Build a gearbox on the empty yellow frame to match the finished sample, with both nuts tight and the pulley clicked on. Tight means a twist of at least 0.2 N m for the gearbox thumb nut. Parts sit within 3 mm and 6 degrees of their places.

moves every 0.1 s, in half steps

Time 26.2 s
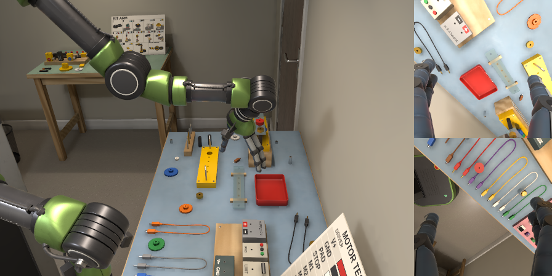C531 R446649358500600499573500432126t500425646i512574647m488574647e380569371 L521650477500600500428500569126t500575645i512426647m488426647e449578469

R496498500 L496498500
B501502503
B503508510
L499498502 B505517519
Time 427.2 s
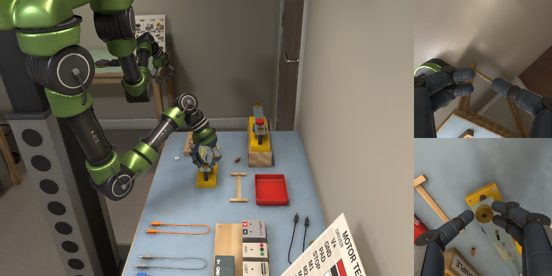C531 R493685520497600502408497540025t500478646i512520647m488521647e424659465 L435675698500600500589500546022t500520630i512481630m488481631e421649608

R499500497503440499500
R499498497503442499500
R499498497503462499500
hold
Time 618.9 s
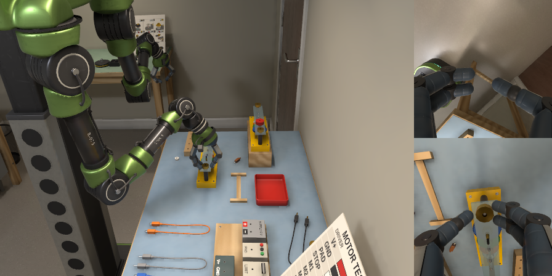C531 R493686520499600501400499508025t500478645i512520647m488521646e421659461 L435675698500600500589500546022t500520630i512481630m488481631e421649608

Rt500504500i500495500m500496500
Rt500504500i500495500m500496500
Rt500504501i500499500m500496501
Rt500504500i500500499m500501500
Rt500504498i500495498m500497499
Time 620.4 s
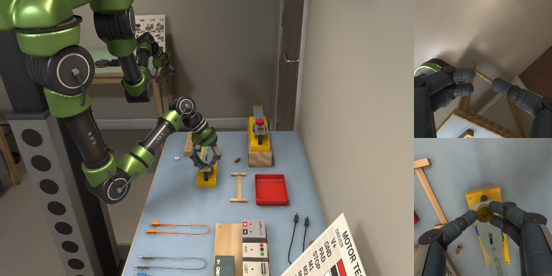C531 R493686520499600501402499518016t500484644i512517646m488516646e422659462 L435675698500600500589500546022t500520630i512481630m488481631e421649608

R499498497500518500500t500520490i500481492m500483493
R501498498500518500500
R501498498500518500500
R498498499501518498500
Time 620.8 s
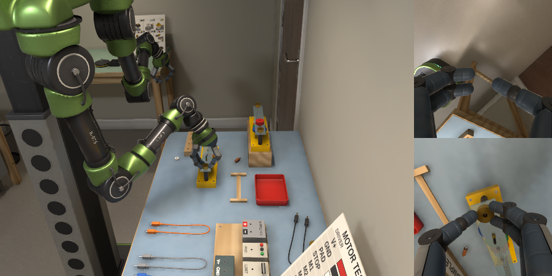C531 R493686520499600500404499529015t500484644i512516646m488516646e423659464 L435675698500600500589500546022t500520630i512481630m488481631e421649608

R498498499501516498500
hold
R500498500500508500500
R500498500500506500500
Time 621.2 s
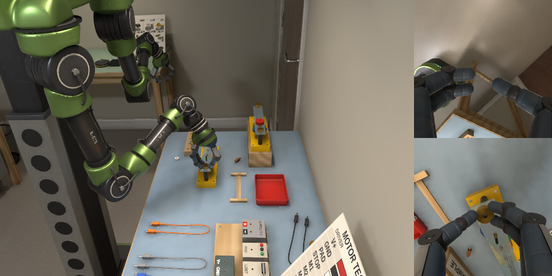C531 R493686520499600500406499535015t500484644i512515646m488517646e423659464 L435675698500600500589500546022t500520630i512481630m488481631e421649608

R500498500500508500500t500519491i500483493
R499498502501508498500
R500498500501510498500
R500498500501514498500
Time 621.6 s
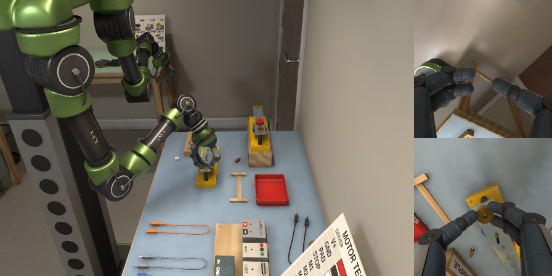C531 R493686520499600501408499540015t500484644i512515646m488517646e424659465 L435675698500600500589500546022t500520630i512481630m488481631e421649608

R500498500500516500500
R500498500500518500500
R499498502500518500500
R499498502501518498500i500485494m500481492
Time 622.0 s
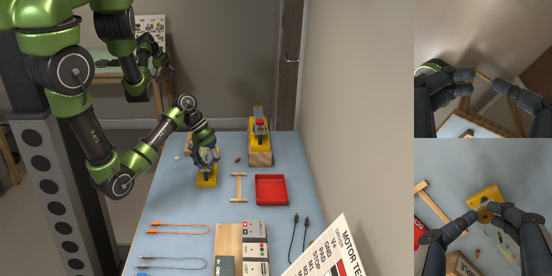C531 R492686519499600500412499547014t500484644i512514646m488518646e424659466 L435675698500600500589500546022t500520630i512481630m488481631e421649608

R501498503501516498500
hold
R501498503500508500500
R501498503500508500500
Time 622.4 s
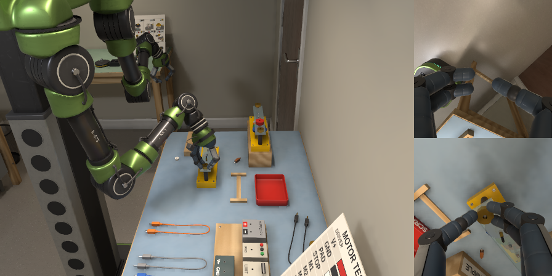C531 R492686519500600500415499553014t500484644i512513646m488518646e425658467 L435675698500600500589500546022t500520630i512481630m488481631e421649608

R501500503501508498500
R501500503501508498500
R503498503501508498500
R503498503500508500500
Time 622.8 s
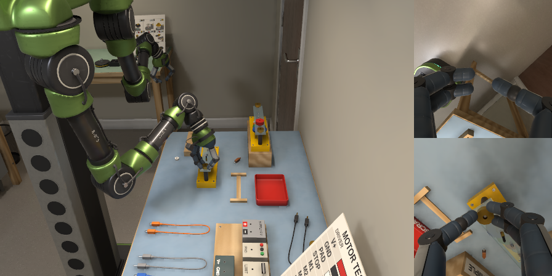C531 R492686519500600500418500557014t500484644i512513646m488518646e425658467 L435675698500600500589500546022t500520630i512481630m488481631e421649608

R503498503500508500500
Ri500487495m500479492
R503498503501506498500
R503500503501508498500
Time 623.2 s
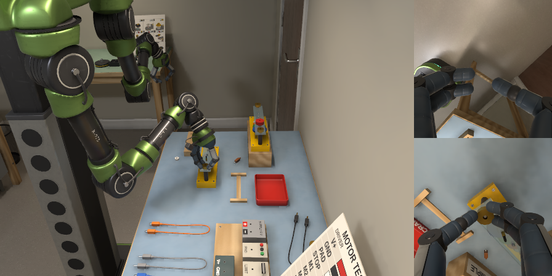C531 R492686519500600500420500559014t500484644i512513646m488518646e426658468 L435675698500600500589500546022t500520630i512481630m488481631e421649608

R503500503501512498500
R505500504501514498500
R505500504501512498500
Rt500519492i500489496m500478491
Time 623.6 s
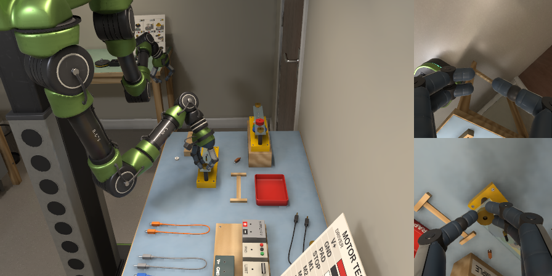C531 R492686519500600500424500565014t500484644i512512645m488519646e426658468 L435675698500600500589500546022t500520630i512481630m488481631e421649608

hold
hold
R506498505503484499500t500510496i500495498m500488496
R506498507503468499500t500500499i500500499m500499500
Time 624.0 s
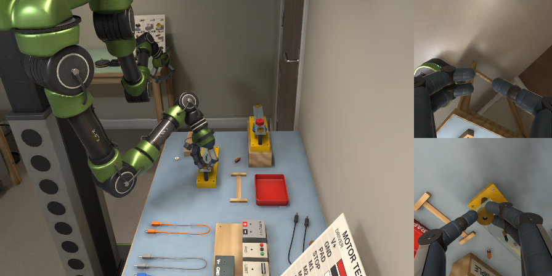C531 R492686519500600500421500561015t500484644i512512646m488519646e426658468 L435675698500600500589500546022t500520630i512481630m488481631e421649608

R508498508503458499500t500499500i500501500m500501500
R506500507500454500500t500498500i500502500m500503500
R506500507500452500500t500497500i500502500m500504500
R504500506501450498500t500495500i500506499m500505500
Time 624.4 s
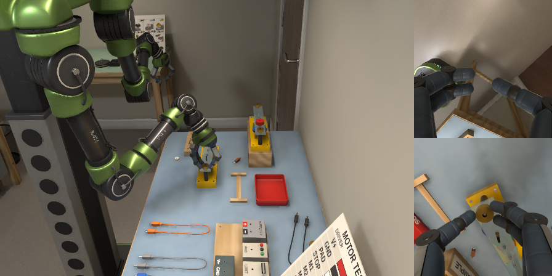C531 R493686520499600500407499538023t500480644i512519647m488522647e424659466 L435675698500600500589500546022t500520630i512481630m488481631e421649608

R501498503503450499500t500494501i500506499m500502500
R500498500503452499500t500496501i500505499
R501498498503452499500
R500500500500454500500i500501501
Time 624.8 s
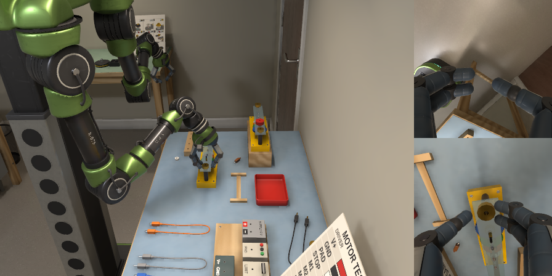C531 R493686521499600501401499513031t500476645i512524646m488524647e422659462 L435675698500600500589500546022t500520630i512481630m488481631e421649608

R498500499500468500500i500499501
hold
Ri500499500
hold
hold
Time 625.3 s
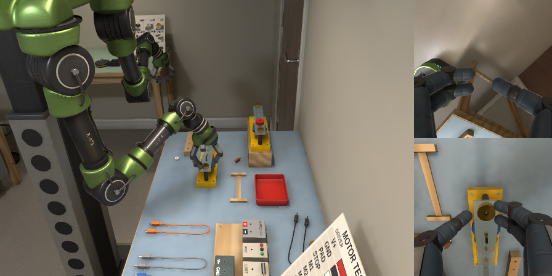C531 R493686521499600501400499499031t500476645i512524647m488524647e421659461 L435675698500600500589500546022t500520630i512481630m488481631e421649608

hold
hold
R497500497
hold
R495498496
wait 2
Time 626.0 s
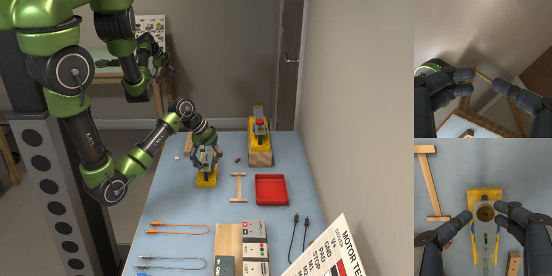C531 R493686521499600501400499499031t500476645i512523647m488524647e420660460 L435675698500600500589500546022t500520630i512481630m488481631e421649608

hold
R499500497t500503501i500495500m500496500
Rt500504501m500495500
Rt500504500i500495500m500495500
Rt500506500i500495500m500495500
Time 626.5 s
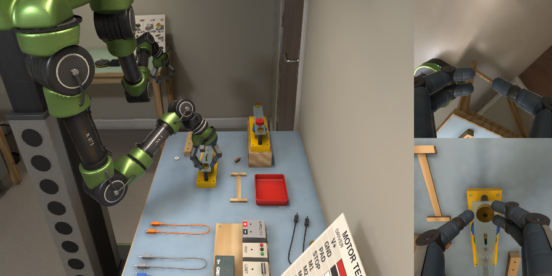C531 R493686520499600501400499499024t500479646i512520647m488520647e420660460 L435675698500600500589500546022t500520630i512481630m488481631e421649608

Rt500506500i500499500m500495500
Rt500505500m500499500
Rt500501499i500497499m500498499
Rt500511495i500488496m500490496
Rt500521489i500480492m500481492
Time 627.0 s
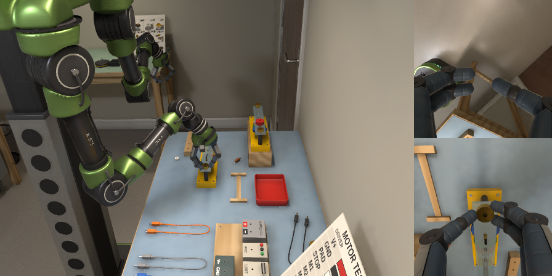C531 R493686520499600501400499499016t500484645i512518647m488517646e420660460 L435675698500600500589500546022t500520630i512481630m488481631e421649608

Rt500528485i500475489m500476490
hold
Rt500526486
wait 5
R501496498
hold
hold
R501498498501504498500
R501498498501508498500
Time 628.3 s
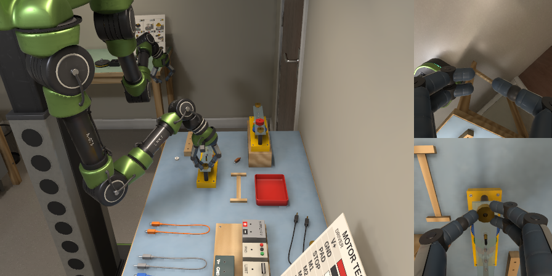C531 R493686520499600501400499499015t500485644i512518646m488516646e420660460 L435675698500600500589500546022t500520630i512481630m488481631e421649608

R499498497501510498500
R499498497500512500500
R499498497500512500500
R499498497500514500500
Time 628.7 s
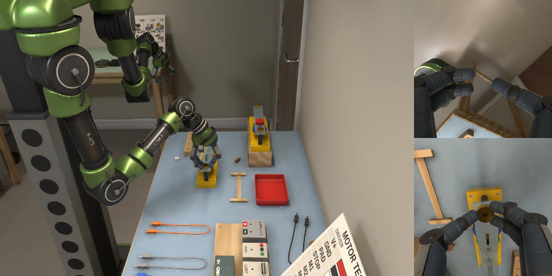C531 R493686520499600501400499506014t500485644i512517646m488516646e421659461 L435675698500600500589500546022t500520630i512481630m488481631e421649608

R499498497500514500500
R499498497500514500500
R499498497500512500500
R499498497501512498500
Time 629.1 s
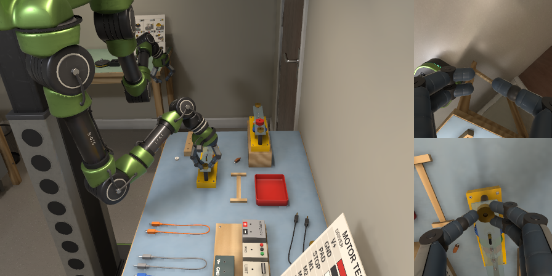C531 R493686520499600501401499514014t500485644i512517646m488516646e421659462 L435675698500600500589500546022t500520630i512481630m488481631e421649608

hold
hold
R499498497500504500500
hold
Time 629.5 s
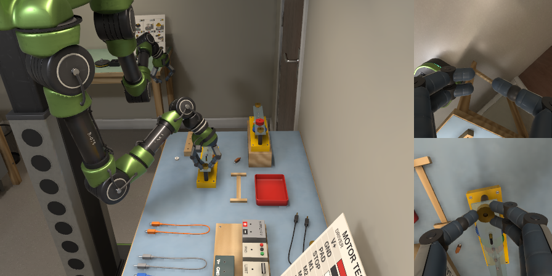C531 R493686520499600501401499517014t500485644i512517646m488516646e422659462 L435675698500600500589500546022t500520630i512481630m488481631e421649608

hold
Rt500525487
Rt500513495i500487496m500489496
Rt500501500i500499500m500499500
Rt500499500i500501500m500501500
Rt500498500i500503500m500502500
Rt500497499i500503499m500503499
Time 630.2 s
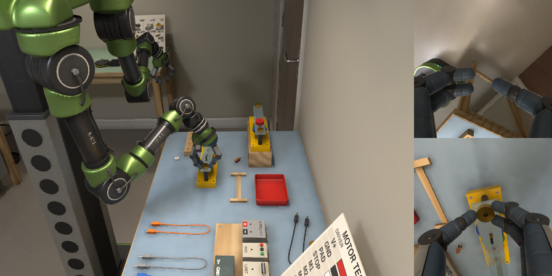C531 R493686520499600501402499518020t500483645i512520647m488519647e422659462 L435675698500600500589500546022t500520630i512481630m488481631e421649608

Rt500494500i500505500m500506500
Rt500493501i500505500m500506500
Ri500503500m500505500
Rm500502500
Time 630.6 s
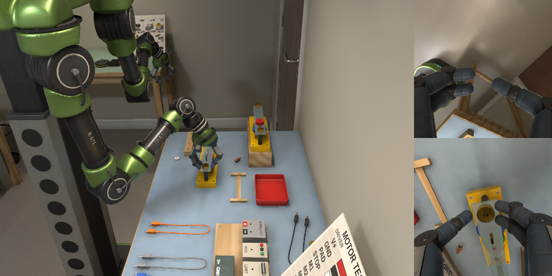C531 R493686520499600501402499518032t500476645i512525647m488525646e422659462 L435675698500600500589500546022t500520630i512481630m488481631e421649608

Rt500498500
hold
Rt500499500
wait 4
R498500499
hold
hold
R498492499
R498484499
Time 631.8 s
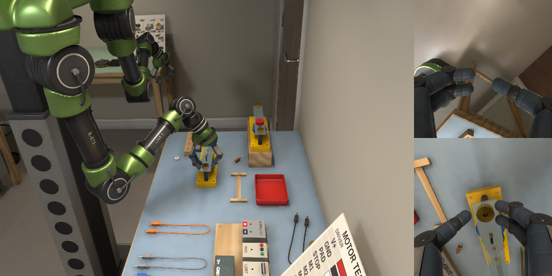C531 R493685520499600501402499518033t500474645i512525647m488525646e422659462 L435675698500600500589500546022t500520630i512481630m488481631e421649608

R499472497
R499466497500502500500
R500458496500512500500
R507454490501522498500
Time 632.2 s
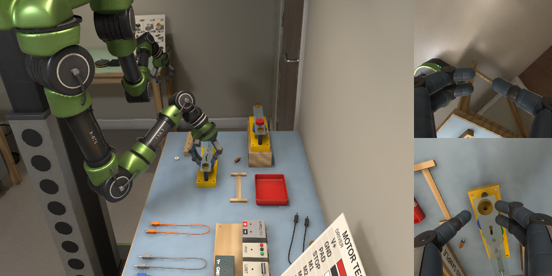C531 R493680520500600501402499522033t500474645i512525647m488525646e423659464 L435675698500600500589500546022t500520630i512481630m488481631e421649608

R529462474501530498500
R554474452501534498500
R573488439500534500500
R580494433500534500500
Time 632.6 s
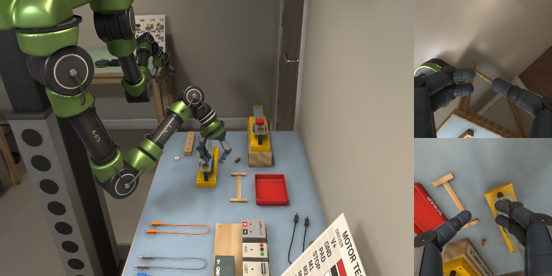C531 R503675512500600502409500540033t500474645i512525647m488525646e428658467 L435675698500600500589500546022t500520630i512481630m488481631e421649608

R581496431498534499500
R578496432499534497500
R577496431499534497500
R577498429501534498500
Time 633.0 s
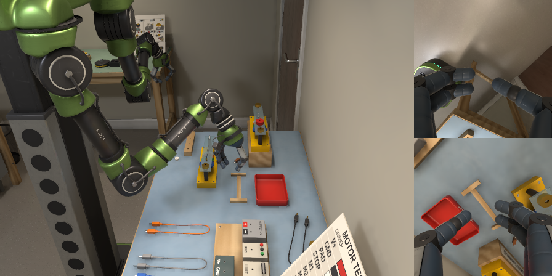C531 R517675501501600502419500558033t500474645i512525647m488525646e435656468 L435675698500600500589500546022t500520630i512481630m488481631e421649608

R578500428501534498500
R576502427499534497500
R575504426499534497500
R575508426499534497500
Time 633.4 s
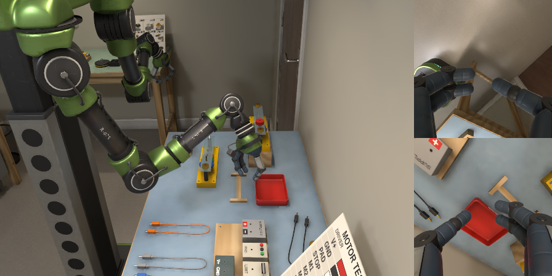C531 R531676488502600502432500574033t500474645i512525647m488525646e444654468 L435675698500600500589500546022t500520630i512481630m488481631e421649608

R571514424499534497500
R569516424500536496500
R566520422502536496500
R566522420501534498500
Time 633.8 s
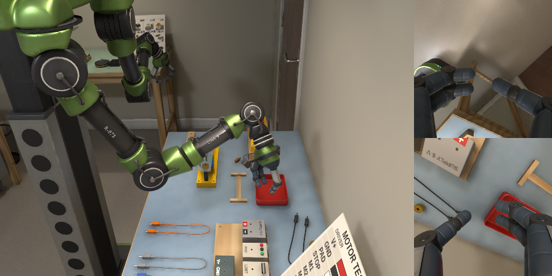C531 R543679475503600501450500586033t500474645i512525647m488525646e453651466 L435675698500600500589500546022t500520630i512481630m488481631e421649608

R565522419501534498500
R565522419499534497500
R564524421499534497500
R566524422499534497500
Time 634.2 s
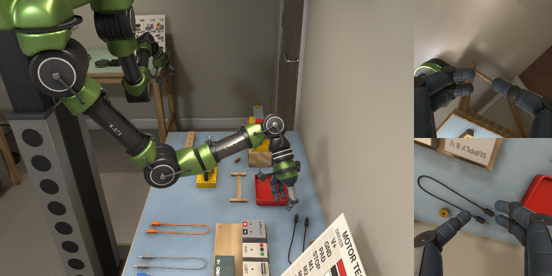C531 R555683461504600501468501595033t500474645i512525647m488525646e463646463 L435675698500600500589500546022t500520630i512481630m488481631e421649608

R566524420501534498500
R565524419501534498500
R558532423501534498500
R553542430499532497500
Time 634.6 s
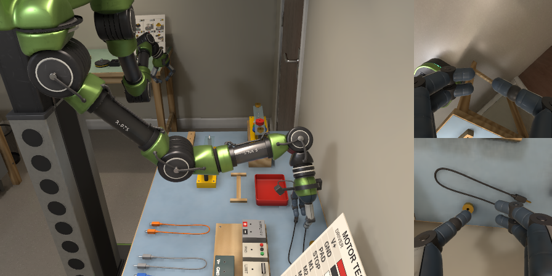C531 R566689448504600500489500599033t500474645i512525647m488525646e474638459 L435675698500600500589500546022t500520630i512481630m488481631e421649608

R543550443499524497500
R530552457
R519544471
R511534481
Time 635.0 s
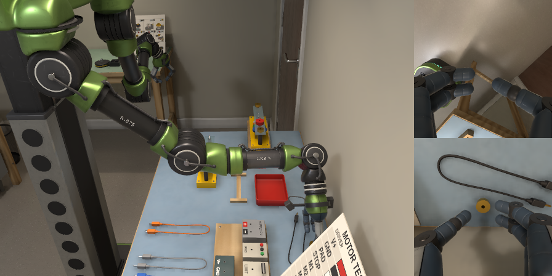C531 R572697441505600500496501600033t500474645i512525647m488525646e483630456 L435675698500600500589500546022t500520630i512481630m488481631e421649608

R505518489
R501508494
hold
hold
hold
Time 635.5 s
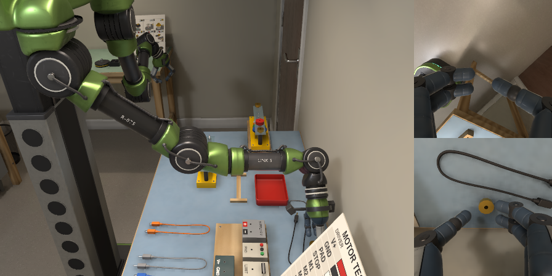C531 R572699440505600499496501600033t500474645i512525647m488525646e484629456 L435675698500600500589500546022t500520630i512481630m488481631e421649608

R497506501
R498514504
R498520504
R498520504
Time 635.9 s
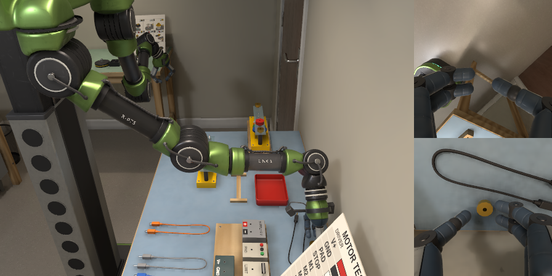C531 R573702441505600499496501600033t500474645i512525647m488525646e485628456 L435675698500600500589500546022t500520630i512481630m488481631e421649608

R497520501
R498516499
R496512498
R498508499
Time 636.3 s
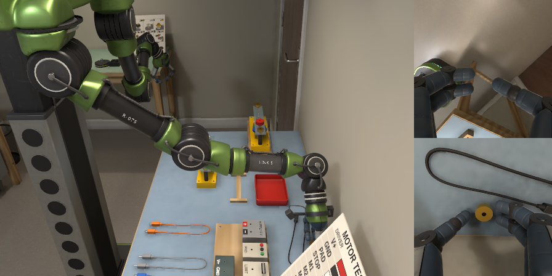C531 R572705441505600499496501600033t500474645i512525647m488525646e486626456 L435675698500600500589500546022t500520630i512481630m488481631e421649608

hold
hold
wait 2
Rt500505500i500495500m500495500
hold
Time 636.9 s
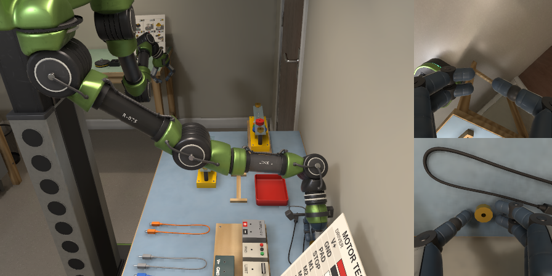C531 R573705441505600499496501600032t500475645i512524647m488524646e486626456 L435675698500600500589500546022t500520630i512481630m488481631e421649608

Ri500495500
Rt500505500i500495500m500495500
Rt500505500i500495500m500495500
Ri500495500
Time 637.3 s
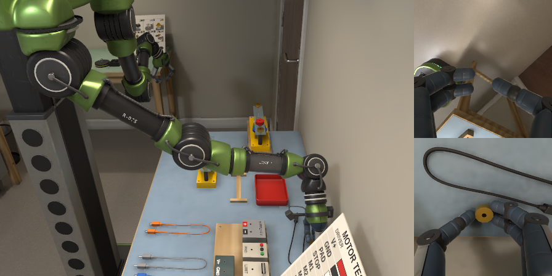C531 R573705441505600499496501600020t500481645i512518647m488518647e486626456 L435675698500600500589500546022t500520630i512481630m488481631e421649608

Rt500499500i500499500m500495500
Rt500503499i500498499m500498499
Rt500507497i500495498m500497498
Rt500508497m500497498
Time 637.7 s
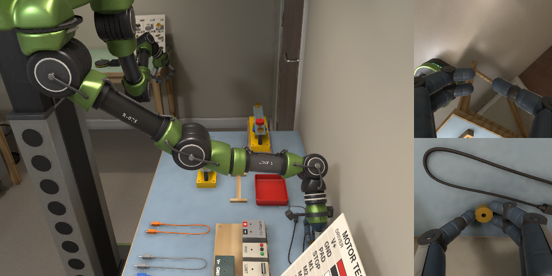C531 R573705441505600499496501600018t500482645i512517647m488517646e486626456 L435675698500600500589500546022t500520630i512481630m488481631e421649608

Rm500496499
Ri500495498
hold
hold
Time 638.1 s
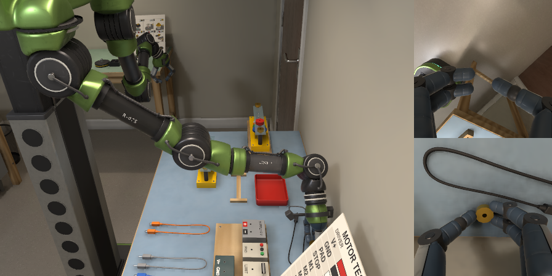C531 R573705441505600499496501600017t500483645i512517647m488517647e486626456 L435675698500600500589500546022t500520630i512481630m488481631e421649608

R498496499
R498492499
R498486499
R496482498
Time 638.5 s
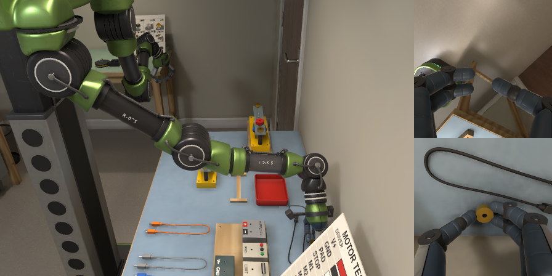C531 R573705441505600499496501600017t500483645i512517646m488517647e486626456 L435675698500600500589500546022t500520630i512481630m488481631e421649608

R496478498
R498474499
R498476499
R498478499
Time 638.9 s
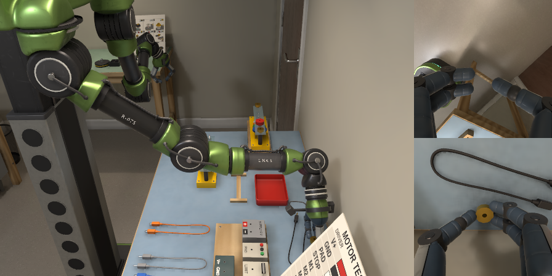C531 R573701441505600499496501600017t500483645i512517646m488517647e485628456 L435675698500600500589500546022t500520630i512481630m488481631e421649608

R496486498
hold
hold
hold
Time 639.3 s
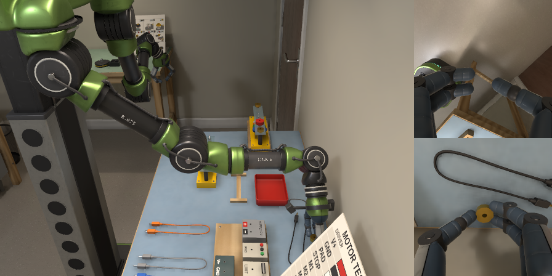C531 R572699441505600499496501600017t500483645i512517646m488517647e484629456 L435675698500600500589500546022t500520630i512481630m488481631e421649608

R498488499
R496478500
R491466505500498500500
R488458512
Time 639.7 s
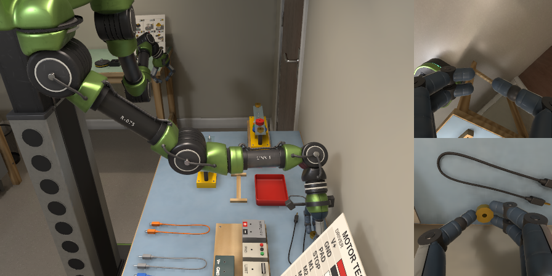C531 R572695442505600499496501600017t500483645i512517646m488517647e483630456 L435675698500600500589500546022t500520630i512481630m488481631e421649608

R480458520500492500500t500505499m500495498
R475464526502488501500
R470472528502484501500
R468476532500482500500
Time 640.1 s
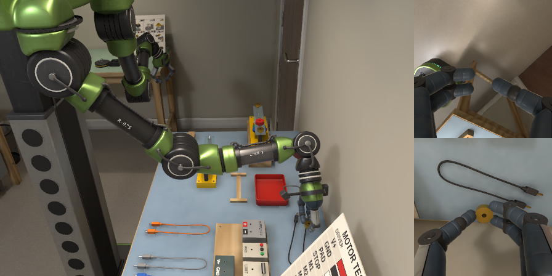C531 R568689446505600500489500599018t500482645i512517646m488517646e478635458 L435675698500600500589500546022t500520630i512481630m488481631e421649608

R466480531500480500500
R467480534500480500500
R467480534500480500500
R467482534499480502500
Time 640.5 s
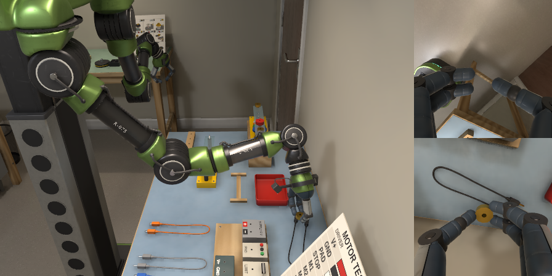C531 R563686452505600500477501597018t500482645i512517646m488517646e471640460 L435675698500600500589500546022t500520630i512481630m488481631e421649608

R467482534501480503500
R468482536502480501500
R467482535500480500500
R465482535500480500500
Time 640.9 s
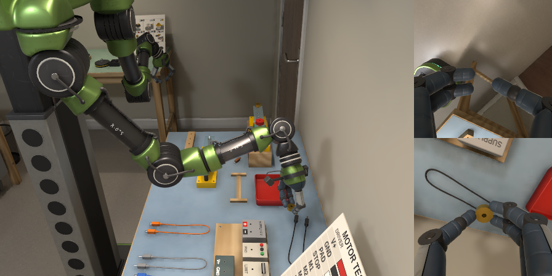C531 R557683459505600501465501594018t500482645i512517646m488517646e466644461 L435675698500600500589500546022t500520630i512481630m488481631e421649608

R464482536500478500500
R466484537502478501500
R466484537502478501500
R466486537500480500500
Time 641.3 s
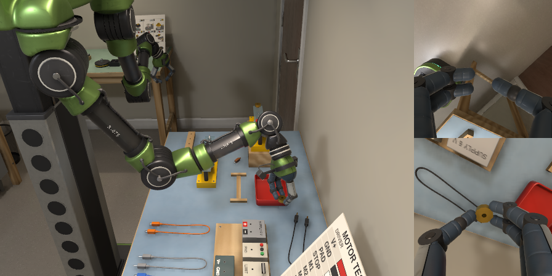C531 R552680466504600502453500588018t500482645i512517646m488517646e460647463 L435675698500600500589500546022t500520630i512481630m488481631e421649608

R465486539500480500500
R464488541500478500500
R465490539500478500500
R466492537499478502500
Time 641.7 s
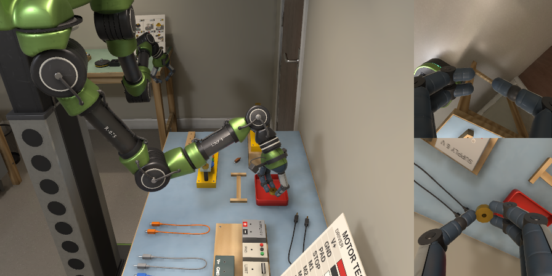C531 R546679473504600502442501582018t500482645i512517646m488517646e455650464 L435675698500600500589500546022t500520630i512481630m488481631e421649608

R466494537501480503500
R467494540502478501500
R467494540500478500500
R467494540500478500500
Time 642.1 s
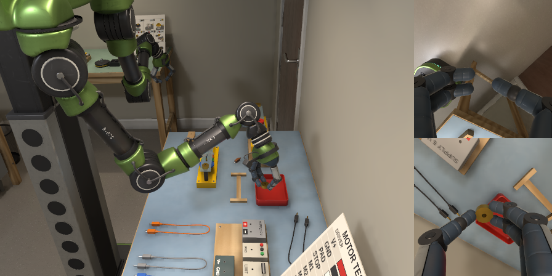C531 R540678480504600502432501573018t500482645i512517646m488517646e450652466 L435675698500600500589500546022t500520630i512481630m488481631e421649608

R467494540500478500500
R467496540502478501500
R468494538502478501500
R468494538500478500500
